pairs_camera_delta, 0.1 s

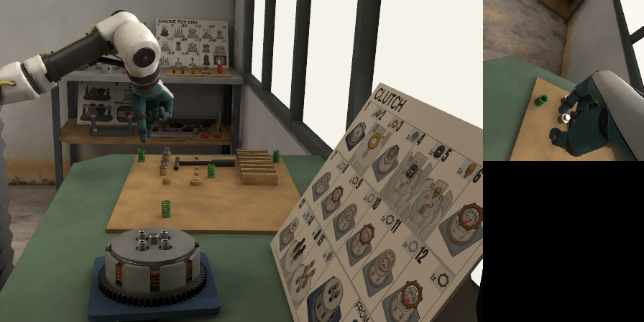R -209 -59 1233, -4 96 27, 12 -26 96, 12, tips 15 28 124, 15 66 126, 6 43 74, -10 41 66, -22 39 60. Base. Camera 1175, 4 -96 -28

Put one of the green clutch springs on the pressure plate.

position x=-16 y=-5 z=+41 rotation rx=+0.6 ry=-6.7 rz=-2.2 grip=-1 thumb thumb_x=+0 thumb_y=+0 thumb_z=+0 index index_x=-1 index_y=+0 index_z=+0 middle middle_x=+0 middle_y=+0 middle_z=+0 ring ring_x=+0 ring_y=+0 ring_z=+0 little little_x=+0 little_y=+0 little_z=+0
